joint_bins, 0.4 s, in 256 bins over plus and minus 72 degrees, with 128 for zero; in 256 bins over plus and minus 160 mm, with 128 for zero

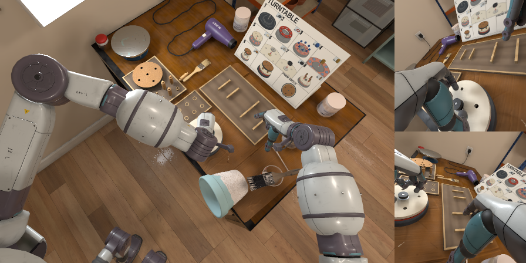R joints 131 51 -99 82 113 -52 -16, 865 -250 867, -12 13 -98, 74 68 0, 85, tips 21 -14 152, 21 130 153, 9 54 93. L joints 143 16 -115 104 67 -83 118, 759 -54 831, 0 0 -100, -89 -46 0, 36, tips 22 -20 140, 23 -97 142, 9 -55 93. Torso joints 285. Base. Camera 481 -184 1695, 29 18 -94, 51 -86 -1

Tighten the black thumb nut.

128 128 128 128 128 128 128 182 128 128 128 128 128 128 128 128 128 131 128 129 128 131 127 126 90 128 130 132 127 126 132 128 128 128 127 128 128 128
